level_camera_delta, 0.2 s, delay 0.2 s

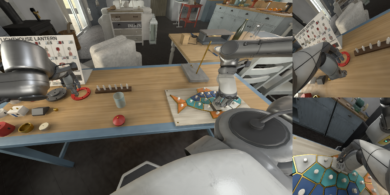R 376 392 315, 7 100 2, -18 3 -98, 0, tips 17 40 134, 26 61 136, 7 53 135, -11 47 60. L -339 327 346, 0 100 0, 44 0 -90, 35, tips 14 -25 134, 25 -76 135, 7 -76 135, -11 -43 71. Base. Head -26 48. Camera 437, 0 74 67, 100 0 0

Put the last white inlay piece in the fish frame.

R500502501500501500499t497509497i498490496m500501501r500500500 L500500500500500500501t500500500i501500501m500501500r500499500 B500500500
